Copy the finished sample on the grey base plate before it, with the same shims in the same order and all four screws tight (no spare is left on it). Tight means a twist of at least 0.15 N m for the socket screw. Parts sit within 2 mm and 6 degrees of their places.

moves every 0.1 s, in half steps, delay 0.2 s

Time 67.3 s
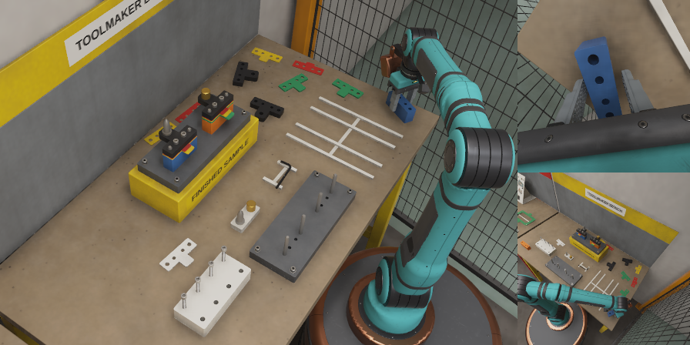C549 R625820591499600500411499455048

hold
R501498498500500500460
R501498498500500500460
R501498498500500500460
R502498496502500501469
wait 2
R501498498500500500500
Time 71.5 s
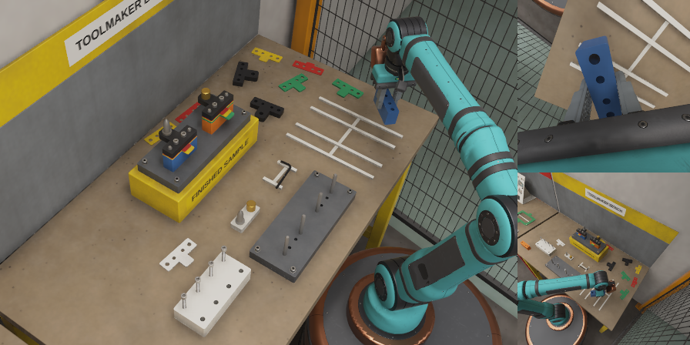C549 R601788555500600501401500484032

R436500406498522502500
R435500407498522502500
R436502405498522502500
R437502405498522502500
R438502407498522502500
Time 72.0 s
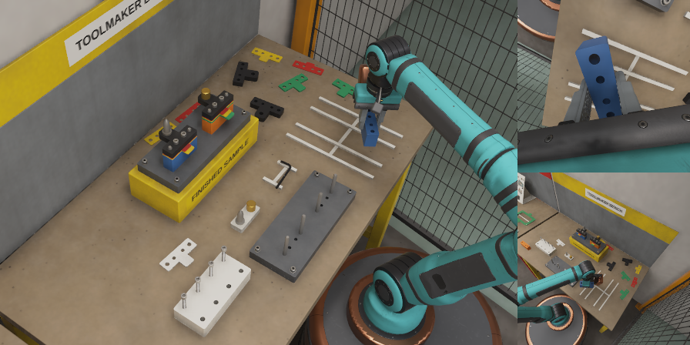C549 R586789534500600501400500501032

R437500411498522502500
R438496413498520500500
R441494413498520500500
R442494412498520500500
R443496413498520502500
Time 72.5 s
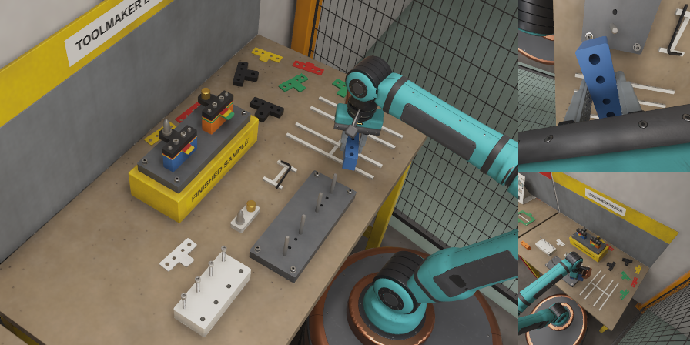C549 R573789514500600501401500517032

R440498415498520502500
R439498414498520500500
R437498412498520501500
R434498408498520501500
R434496405496522501500
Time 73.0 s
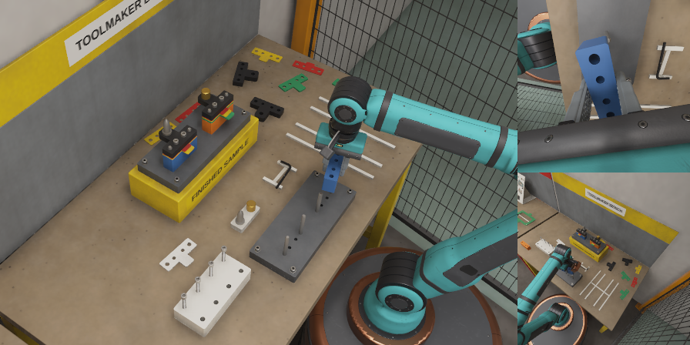C549 R560789495500600502405500532032

R433496402496522501500
R437498405498522501500
R440500411498520501500
R449498423498518501500
R458500437498514501500
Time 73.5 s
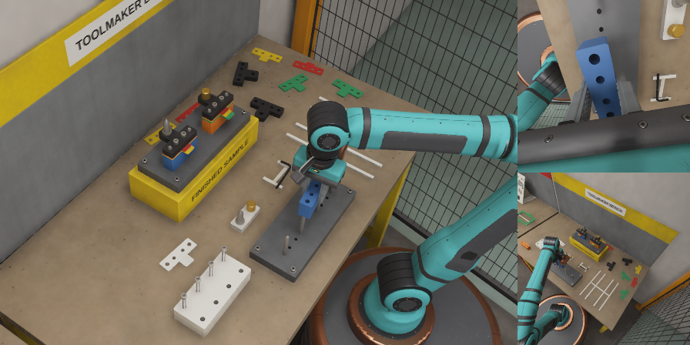C549 R546789475500600501412499548032

R472510456498510501500
R481522474
R490524488
R497518495500502500500
R499508498
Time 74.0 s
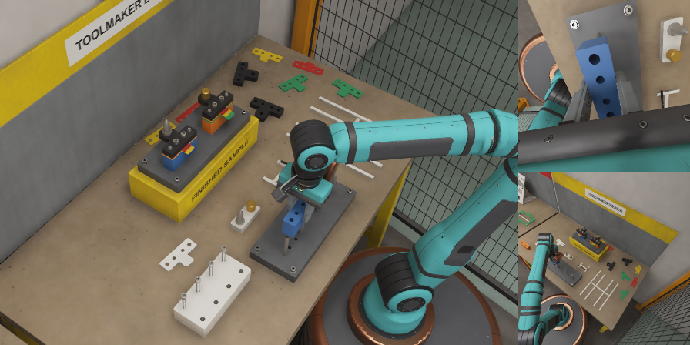C549 R538791464499600501416499555032

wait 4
R503496501
hold
hold
R503496501
hold
hold
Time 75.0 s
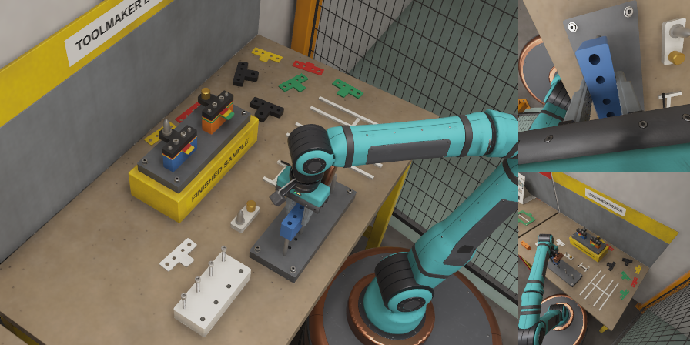C549 R538794464500600501417499556032

hold
R502498499
R503502498
R503506498
R502506499
R502508499
R501508497
R502508496
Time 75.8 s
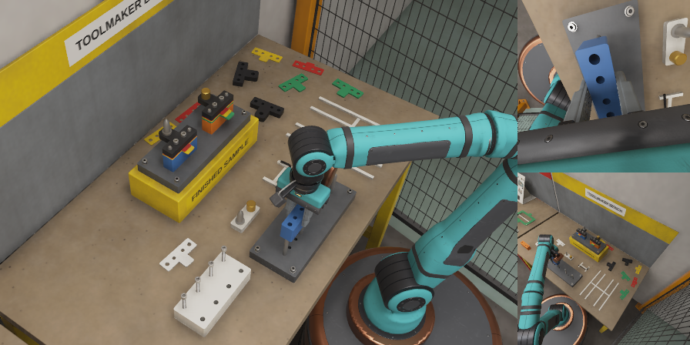C549 R538795464500600501417499556032

R502508499
R502508499
R502508499
R503508498
R503508498
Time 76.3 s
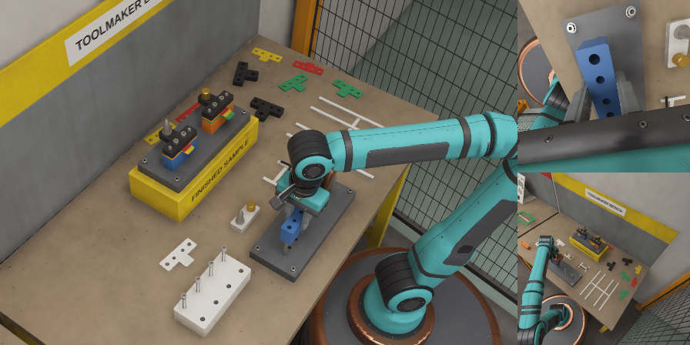C549 R538797464500600501417499556032

R502508499
R502508499
R502508499
R504508499
R503508501
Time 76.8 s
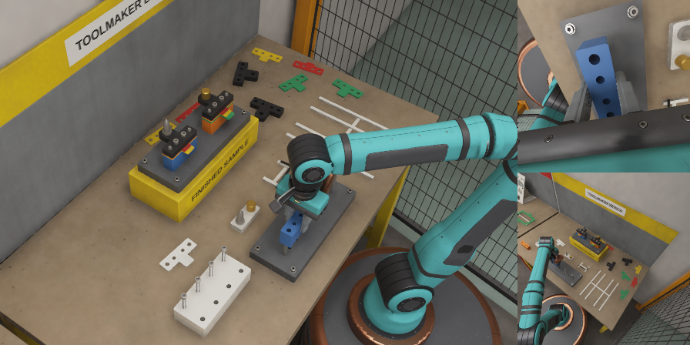C549 R538800463500600501417499556032

R503508501
R502508499
R502508499
R502508499
R501508497
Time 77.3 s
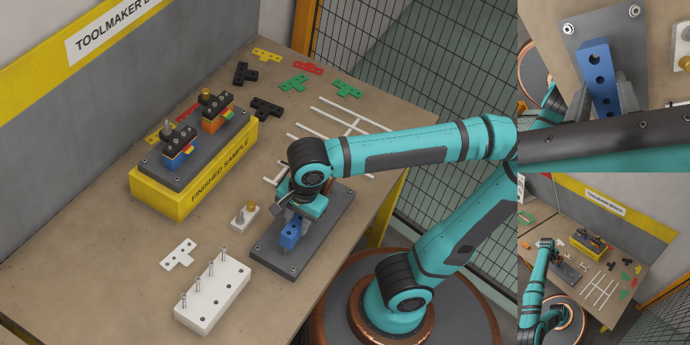C549 R538803463500600501417499556032

R501508497
R501508497
R502508499
R502506499
R500506500
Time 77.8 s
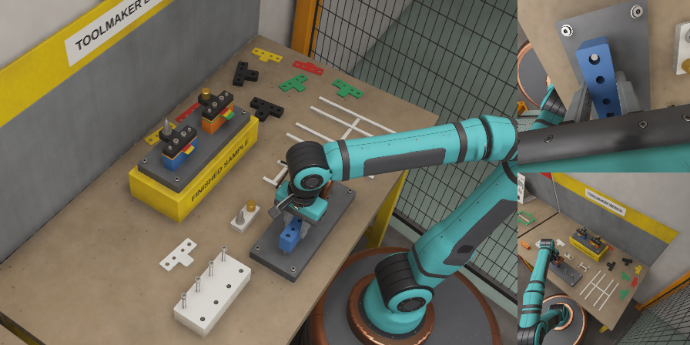C549 R538805463500600501417499556032

R500508500
R500508500
R502508499
R502508499
R502508499
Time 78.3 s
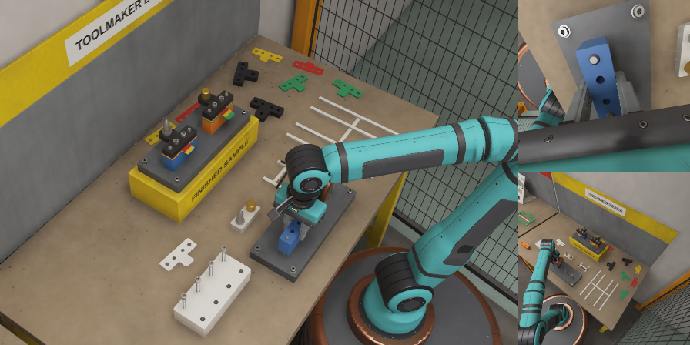C549 R538808463500600501417499556032

R502508499
R502508499
R502508499
R503508501
R503508501
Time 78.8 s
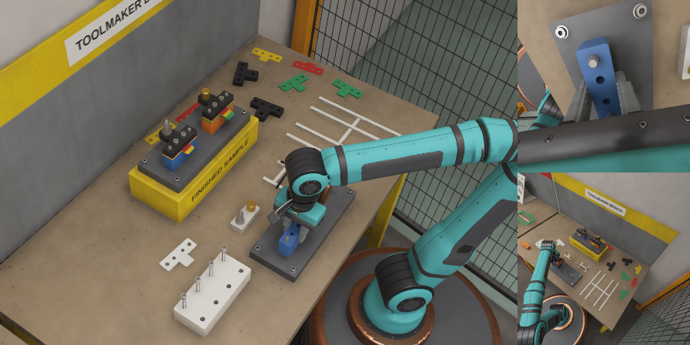C549 R538810463500600501417499556032

R503508501
R502508499
R502508499
R500508500
R502508499
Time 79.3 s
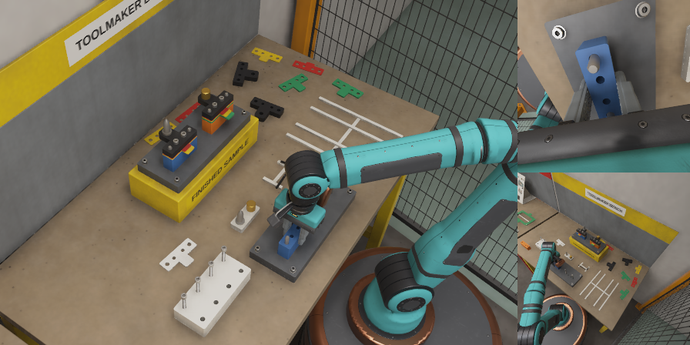C549 R538813464500600501417499556032

R502496499
hold
hold
hold
hold
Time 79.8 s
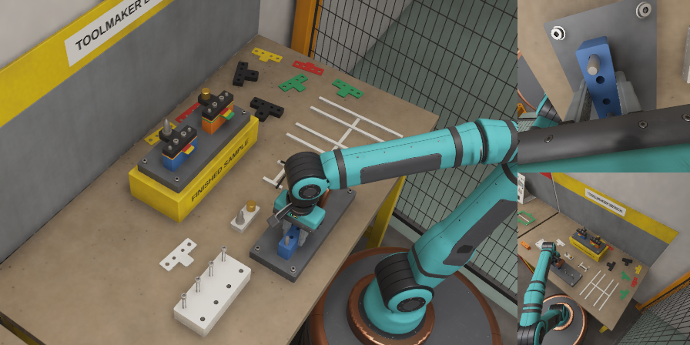C549 R538814463500600501417499556032

hold
R502496499500500500519
R502498499
hold
hold
hold
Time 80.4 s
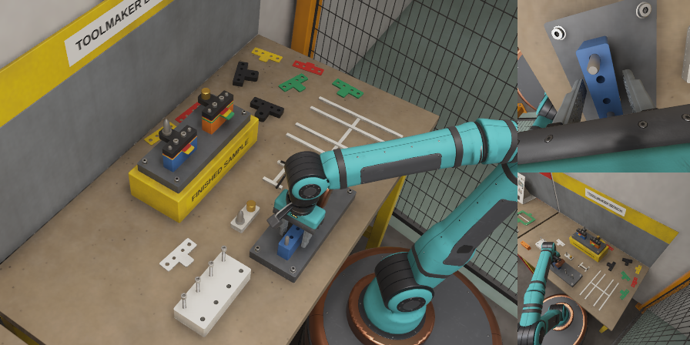C549 R538813463500600501417499556051

hold
R503488501
R503474501
R503454501
R502438499
R498420494
R493410486
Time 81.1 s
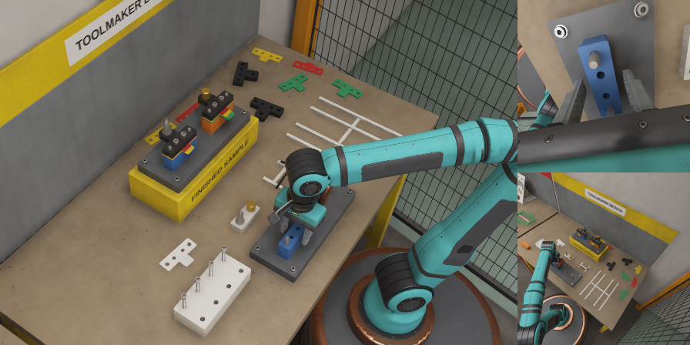C549 R538810464500600501417499556051

R479420461
R463440433
R449468406
R442484392
R439494384
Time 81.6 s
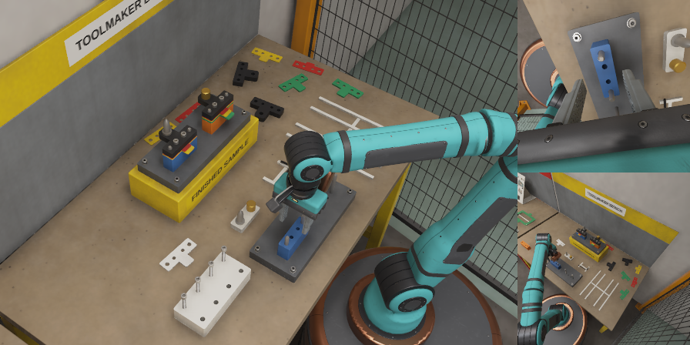C549 R535793458499600501417499556051

R437496381
R436498382
R434500383
R433502386
R433504386
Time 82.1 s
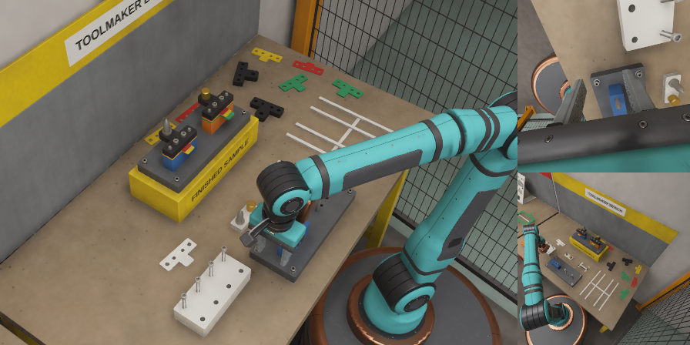C549 R521791433500600502417499556051

R434502387
R437500388
R437498388
R436498386
R438500385
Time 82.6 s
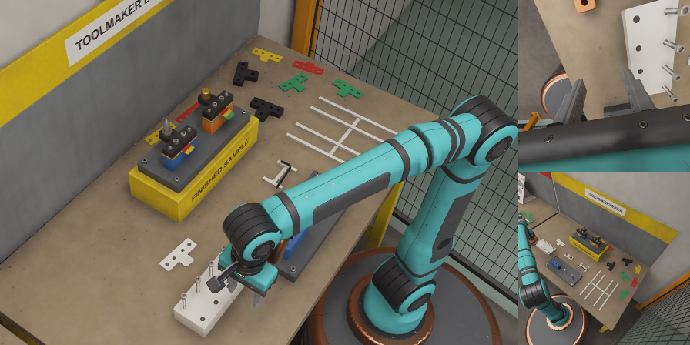C549 R506791408500600502417499556051

R442506392
R454530417
R468558449
R486572478
R497572495
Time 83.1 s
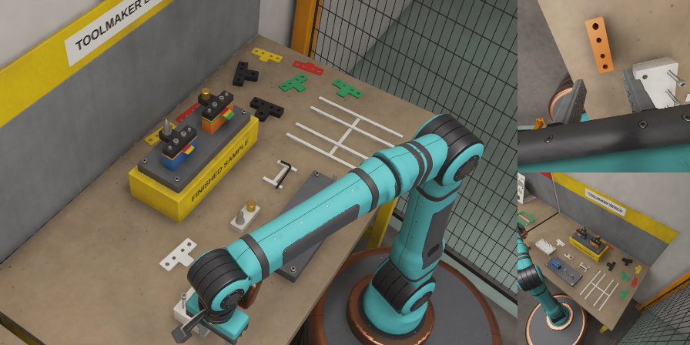C549 R492793384500600502417499556051

R501562502
R499550503
R501534502
R500520500
R503508501
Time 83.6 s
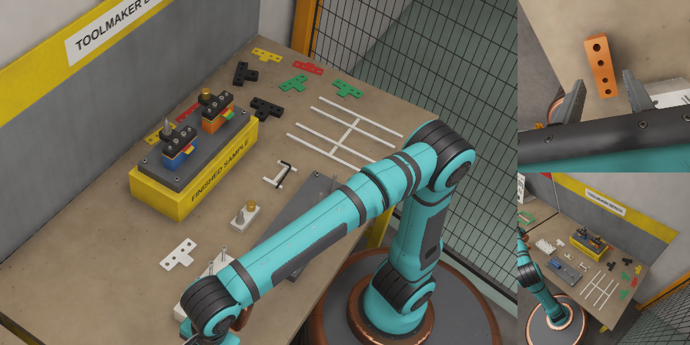C549 R490808382500600501417499556051

R503502501
hold
hold
hold
hold
hold
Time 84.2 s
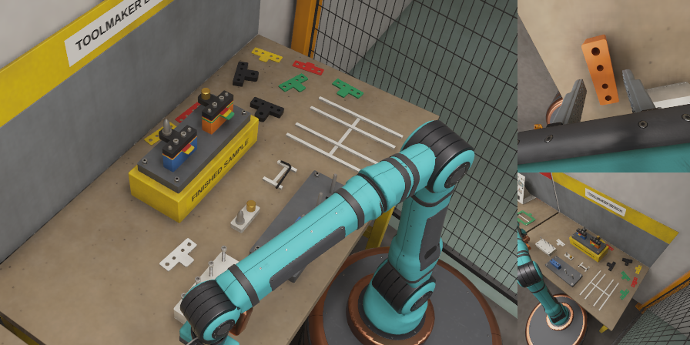C549 R490812382500600501417499556051

hold
R502496503
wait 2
R503496501
hold
R503500501
R504508499
R504522499
R506534498
R506538501
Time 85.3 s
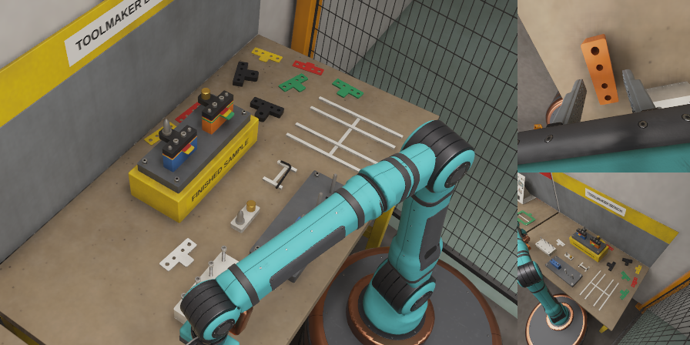C549 R490812382500600501417499556051

R504536502
R504526502
R503518501
R503510501
hold
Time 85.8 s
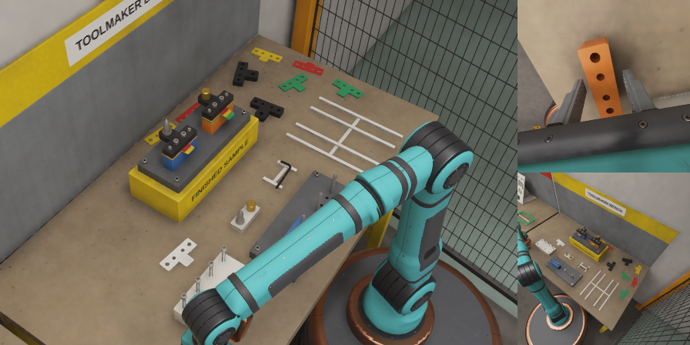C549 R491820382500600501417499556051

hold
hold
R503496501500500500460
R503496501500500500460
R503496501500500500460
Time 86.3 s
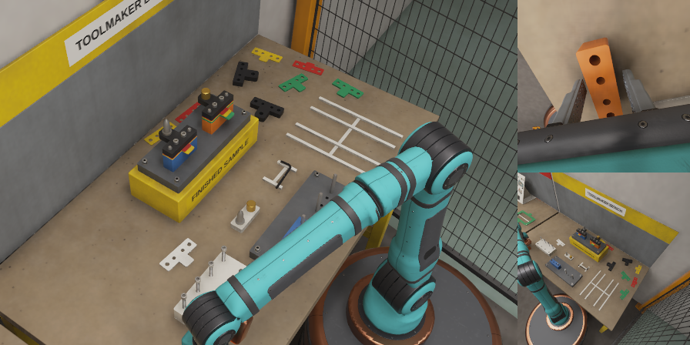C549 R491821382500600501417499556051

R503498501498500501469
hold
hold
R503498501500500500500
hold
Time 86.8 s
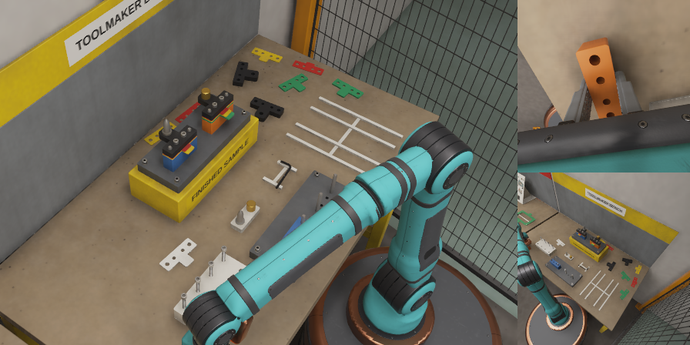C549 R491821382500600501417499556031

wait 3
R501486502
R501472502
R503450501
R503434498
R503414498
R501400497
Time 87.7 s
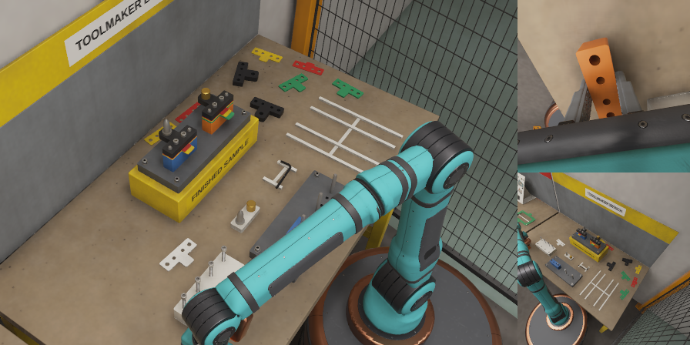C549 R491818382500600501417500556031

R504390502
R512390511
R529414543
R545444578
R557470599
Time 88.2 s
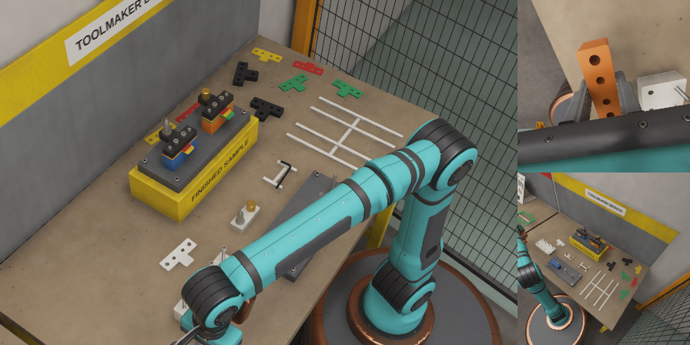C549 R491797382500600501417499556031

R563484605
R564492604
R564494604
R564496604
R566496603
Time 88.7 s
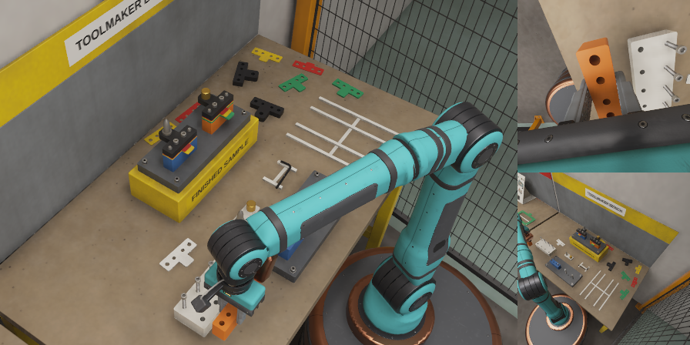C549 R502790401500600500417500555031

R566498603
R568496602
R568496602
R568494602
R565496605
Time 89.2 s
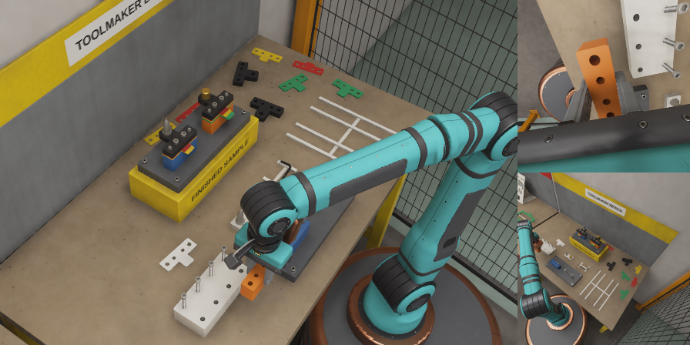C549 R516790424500600500417500555031

R565498608
R565498608
R565498608
R564498604
R563498602
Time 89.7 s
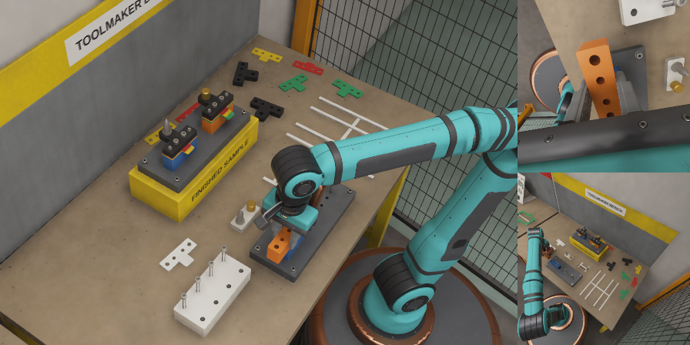C549 R531790447500600500417500555031

R562496600
R562496600
R562494600
R560494602
R557494597
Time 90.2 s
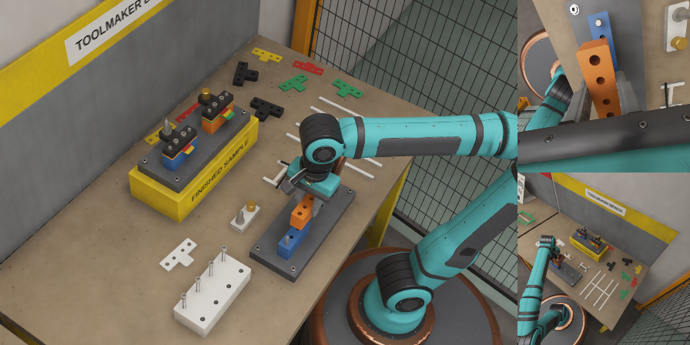C549 R544790470500600499417500555031

R551498588
R545500578
R539504566
R527514547
R515524526
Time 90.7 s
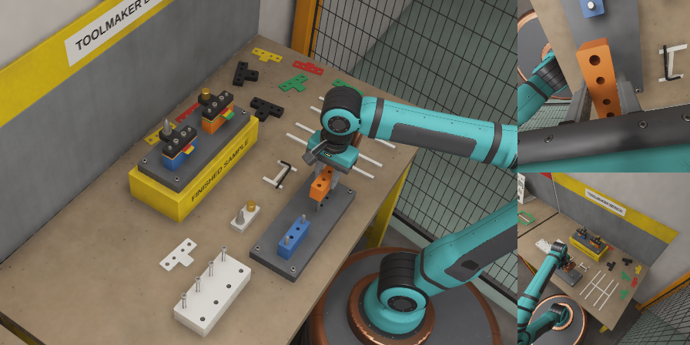C549 R556790491499600499417500555031

R505526511
R502518503
hold
hold
R500498500
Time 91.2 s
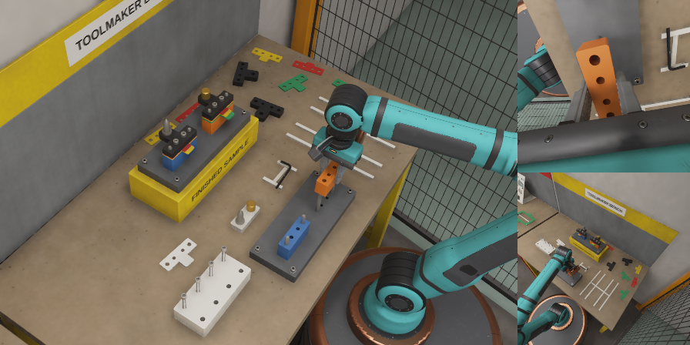C549 R560795497500600500417499555031

hold
hold
hold
hold
R499498498
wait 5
R499498498
R500502500
R500506500
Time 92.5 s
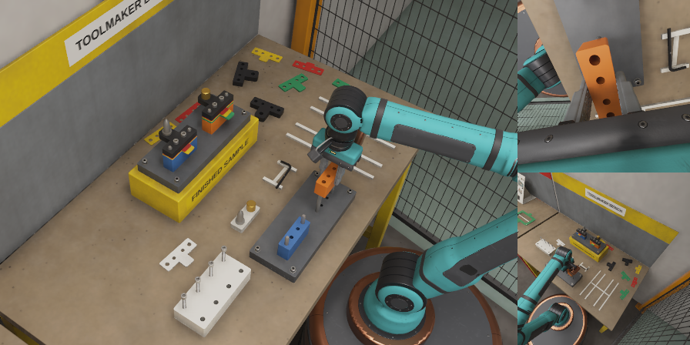C549 R560796497500600500417499556031

R501508502
R502506499
R502508499
R502508499
R502508499
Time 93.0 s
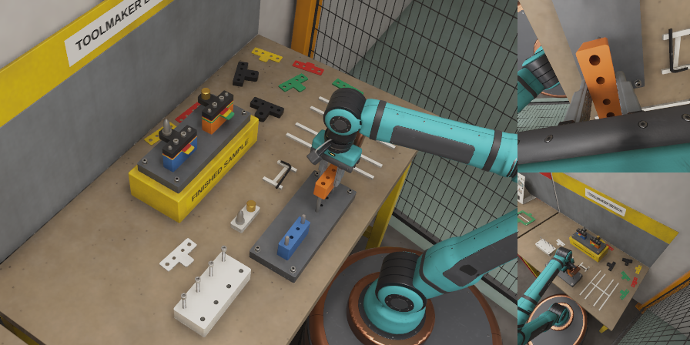C549 R560797497500600500417499556031

R502506499
R502506499
R500506500
R500508500
R500508500
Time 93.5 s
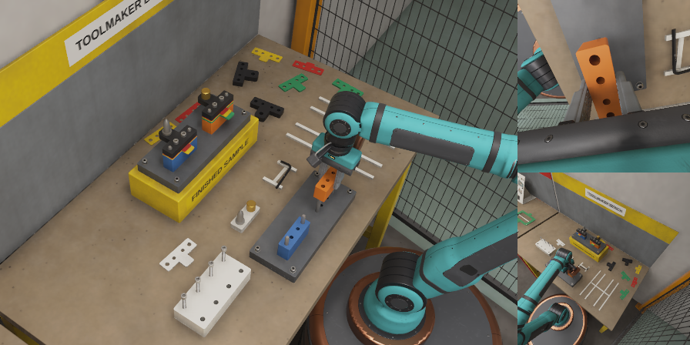C549 R560800497500600500417499555031

R502508499
R502508499
R502510499
R501510502
R500510500
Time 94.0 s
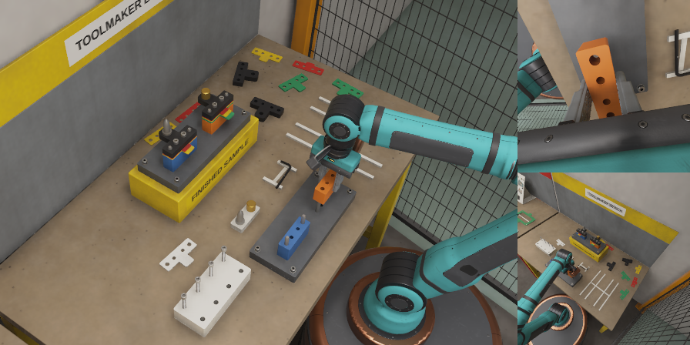C549 R560802497500600500417499556031

R500508500
R499508498
R501506497
R501506497
R502506499
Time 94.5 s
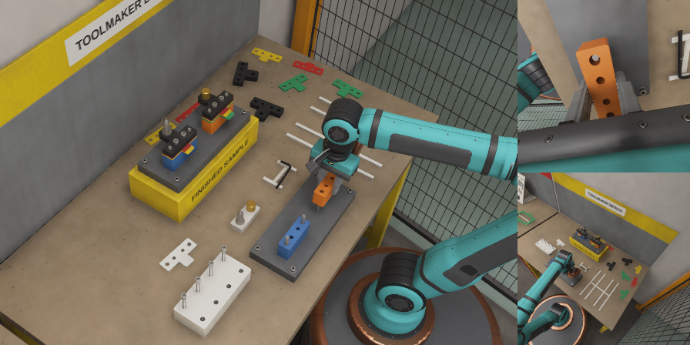C549 R560805497500600500417500556031

R500508500
R501510502
R501510502
R501508502
R501508502
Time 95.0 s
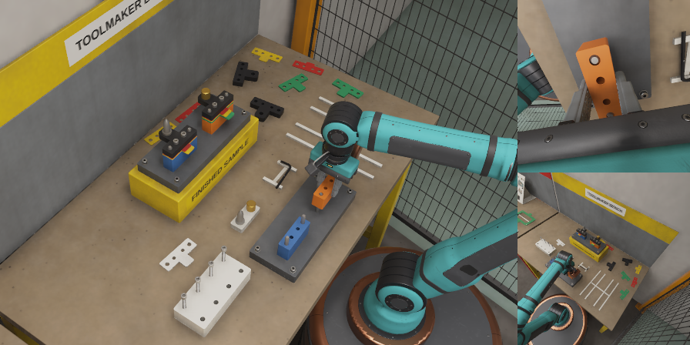C549 R560808497500600500417499555031

R500508500
R500508500
R499508498
R500508500
R502508499
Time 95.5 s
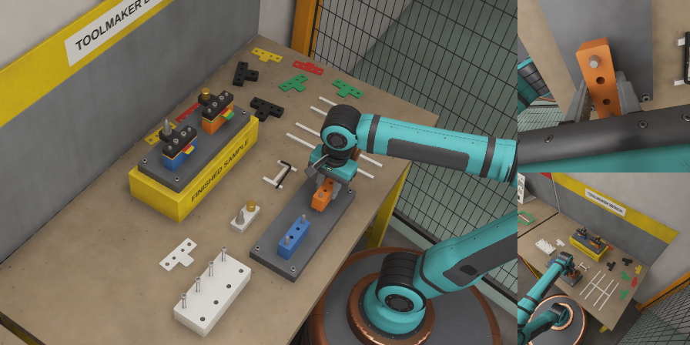C549 R560810497500600500417499555031

R502508499
R502508499
R500506500
R500506500
R500508500
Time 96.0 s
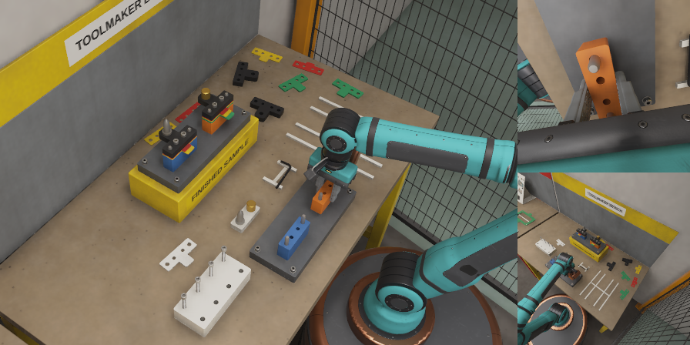C549 R560813497500600500417499556031

R500510500
R499510498
R501508497
R501508497
R500496500
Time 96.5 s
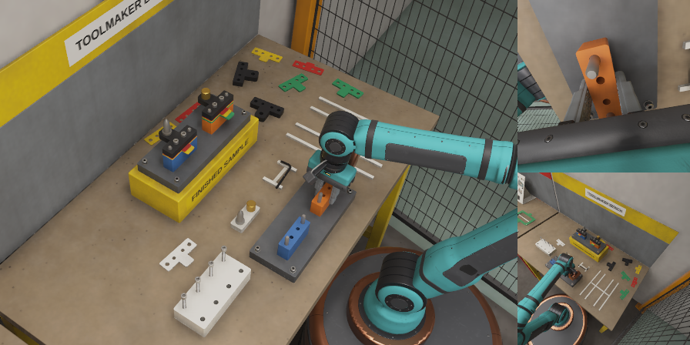C549 R560815497500600500417499556032

hold
R502496499
hold
hold
hold
R500498500500500500519
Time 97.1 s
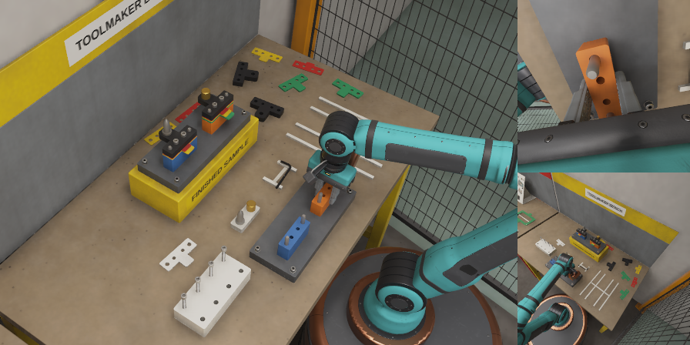C549 R560815497500600500417499556031

R500500500
hold
hold
hold
hold
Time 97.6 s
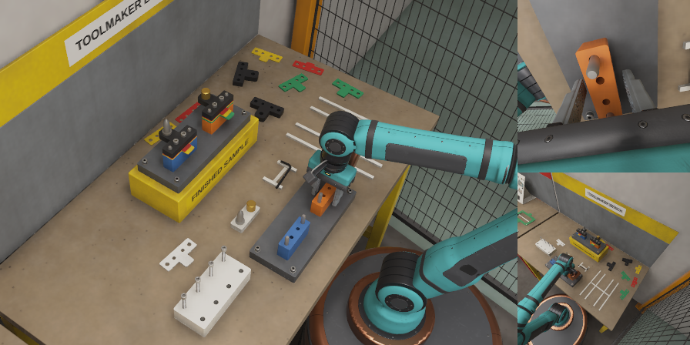C549 R560815497500600500417499556050

R502486499500500500530
R503472501
R503450501
R504434502
R501416502
R500402507
